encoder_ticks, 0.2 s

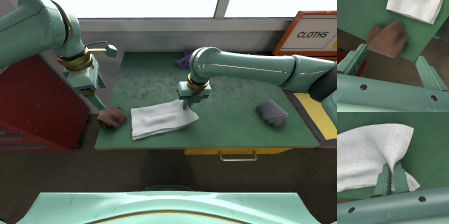R joints 91 30 -91 104 113 -95 92, 469 -77 858, -3 14 -99, 17 -98 -14, 8. L joints 93 53 -73 120 136 -127 36, 439 225 965, -1 0 -100, -97 -25 0, 90. Torso joints 259. Base. Head 0 57. Camera 169 0 1280, 54 0 -84, 0 -100 0
3087,2393,1011,3232,3329,971,3096,8,3109,2646,1213,3409,3598,605,2460,90,259,0,0,2048,2049,2699

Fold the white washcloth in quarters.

3077,2421,1020,3238,3326,980,3069,5,3107,2658,1216,3408,3599,604,2448,90,259,0,0,2048,2050,2698
